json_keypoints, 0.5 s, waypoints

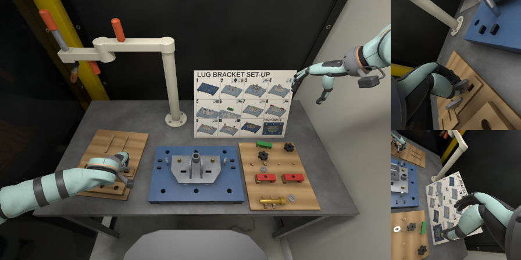R 481 -315 353, -1 0 -100, 76 65 -1, 60, tips 13 3 104, 18 76 105, 3 76 105. L 400 278 59, 3 26 -97, -99 11 0, 3, tips 13 -32 104, 20 -48 105, 6 -48 105. Base. Head 0 50. Camera 83 0 689, 62 0 -78, 0 -100 0
{"right": {"points": [482.0, -314.8, 472.9, 450.5, -341.1, 353.2, 511.7, -289.2, 352.6], "thumb": [12.6, 3.0, 104.2], "index": [17.5, 75.6, 105.1], "middle": [3.4, 76.1, 105.2]}, "left": {"points": [395.8, 246.9, 175.2, 388.5, 279.3, 59.3, 411.3, 276.7, 59.4], "thumb": [12.8, -32.3, 104.5], "index": [19.7, -47.8, 105.4], "middle": [6.0, -47.9, 105.0]}, "base": [0.0, 0.0, 0.000], "head": [0.002, 0.871]}

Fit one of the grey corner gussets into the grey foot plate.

{"right": {"points": [481.9, -314.7, 473.0, 450.5, -340.9, 353.3, 511.6, -289.1, 352.7], "thumb": [12.8, 3.1, 104.1], "index": [17.5, 76.0, 105.0], "middle": [3.0, 76.0, 105.2]}, "left": {"points": [395.4, 223.3, 350.6, 389.3, 255.2, 234.7, 409.2, 253.1, 234.8], "thumb": [14.7, -48.5, 98.3], "index": [18.6, -40.5, 102.9], "middle": [5.1, -40.2, 101.2]}, "base": [-0.1, 0.0, 0.000]}
